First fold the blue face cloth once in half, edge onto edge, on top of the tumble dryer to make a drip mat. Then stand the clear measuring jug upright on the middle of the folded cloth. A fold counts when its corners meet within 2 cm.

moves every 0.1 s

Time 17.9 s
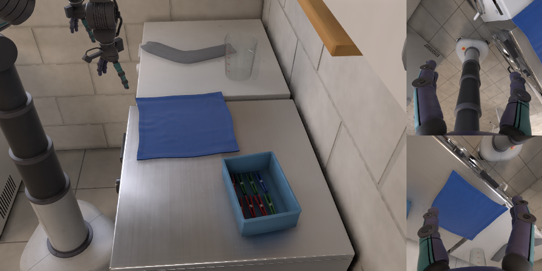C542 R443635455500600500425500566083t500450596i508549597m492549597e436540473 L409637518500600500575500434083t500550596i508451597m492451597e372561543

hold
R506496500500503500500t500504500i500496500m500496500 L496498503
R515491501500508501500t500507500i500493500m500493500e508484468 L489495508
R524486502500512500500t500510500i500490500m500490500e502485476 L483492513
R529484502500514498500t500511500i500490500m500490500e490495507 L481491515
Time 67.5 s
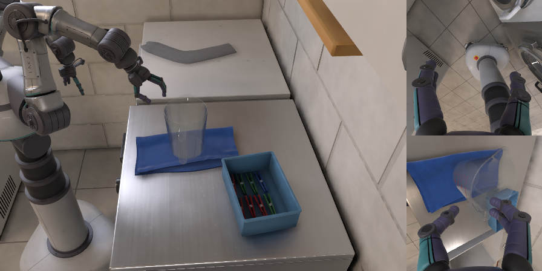C542 R469644449547588501588453509036t500476596i508524597m492523597e396600463 L381704540500600500575500434083t500550596i508451597m492451597e337630555

R479474499499500516500
R480477499499500516500
R483481499499500513500
R488486500500500510500e503501503
R493492500
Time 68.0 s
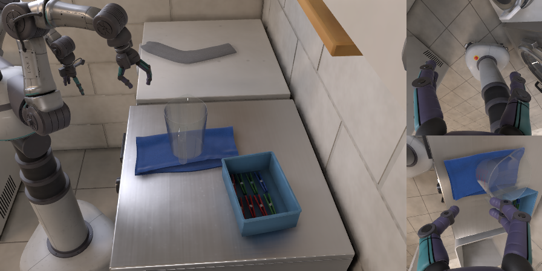C542 R460634449525597500596475510036t500476596i508524597m492523597e396599463 L381704540500600500575500434083t500550596i508451597m492451597e337630555

R498497500500500502500
hold
hold
hold
hold
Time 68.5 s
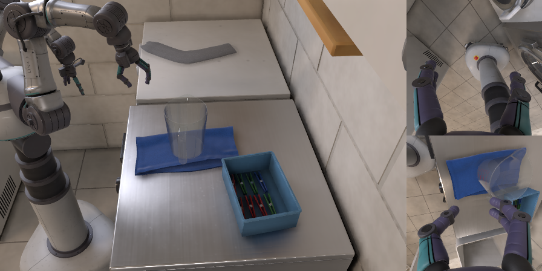C542 R460634449524597500597476509036t500476596i508524597m492523597e396600463 L381704540500600500575500434083t500550596i508451597m492451597e337630555

hold
hold
hold
hold
hold
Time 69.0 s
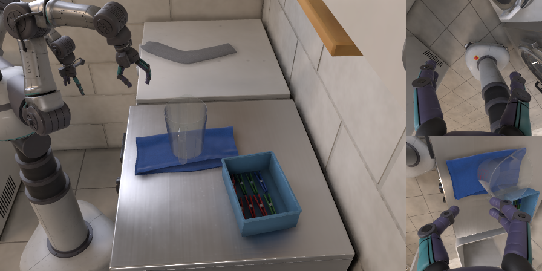C542 R460634449524597500597476510036t500476596i508524597m492523597e396600463 L381704540500600500575500434083t500550596i508451597m492451597e337630555

done
